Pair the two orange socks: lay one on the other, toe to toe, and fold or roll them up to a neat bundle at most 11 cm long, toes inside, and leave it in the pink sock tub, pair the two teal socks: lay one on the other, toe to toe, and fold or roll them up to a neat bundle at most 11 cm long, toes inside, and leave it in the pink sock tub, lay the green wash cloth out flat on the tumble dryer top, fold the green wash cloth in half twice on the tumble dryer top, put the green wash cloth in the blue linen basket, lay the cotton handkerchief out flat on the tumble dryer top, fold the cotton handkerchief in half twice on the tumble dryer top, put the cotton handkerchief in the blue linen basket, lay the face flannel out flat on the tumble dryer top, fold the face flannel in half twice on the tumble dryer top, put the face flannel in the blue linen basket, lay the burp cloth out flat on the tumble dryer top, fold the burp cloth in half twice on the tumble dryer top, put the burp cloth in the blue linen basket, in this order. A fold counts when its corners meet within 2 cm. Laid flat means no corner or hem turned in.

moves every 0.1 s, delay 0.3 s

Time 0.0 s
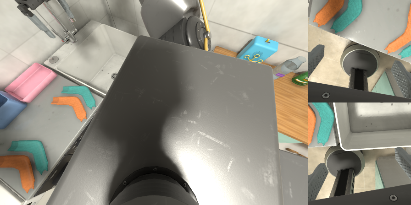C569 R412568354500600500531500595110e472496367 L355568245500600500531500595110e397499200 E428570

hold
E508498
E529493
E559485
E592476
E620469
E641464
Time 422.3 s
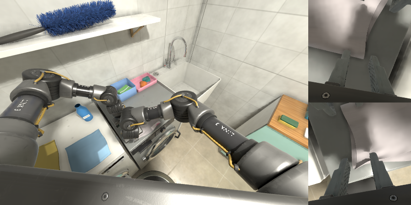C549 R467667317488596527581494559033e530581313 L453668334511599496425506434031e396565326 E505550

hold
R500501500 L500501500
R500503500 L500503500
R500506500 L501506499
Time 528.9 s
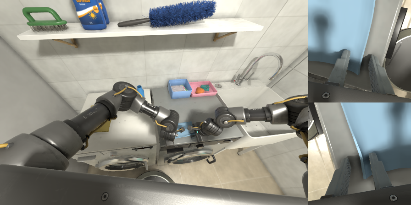C549 R566674322482597518488479597031e629570299 L526674316513596523511521403032e468581326 E505550

R500499501500500500497 L500500501502500500497
L499500501503500501500
R499500502 L499500501504500501500
R499500502500500500497 L500500502505500500497
R500499503501500500500 L500500503506500500500
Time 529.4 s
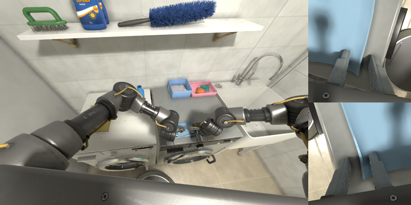C549 R566674322482597518488479597031e629571299 L526674316513596523511522403031e468581326 E505550

R500499503502500500497 L499500503507500501497
R499499503503500501500 L499500503507500501500
R499500502503500501497 L500499502507500501497
R500500502 L500500503508500501500
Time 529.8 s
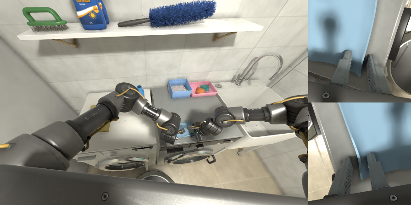C549 R566674323482597519488479597026e629571300 L526674317513595530511529405026e470581325 E505550

R500499503502500500497 L500499503507500501497
R499499503503500500500 L500499503505500501500
R499499502503500500497 L500499503503500500497
L500499501502500500500
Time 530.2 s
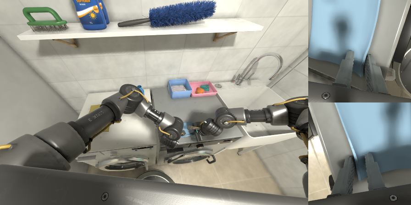C549 R566674324482596522489476596020e629571299 L525674318511591540511539408020e475582323 E505550

R500500501500500500497 L499499501501500500497
hold
R500500500500500500497 L500500500500500500497
hold
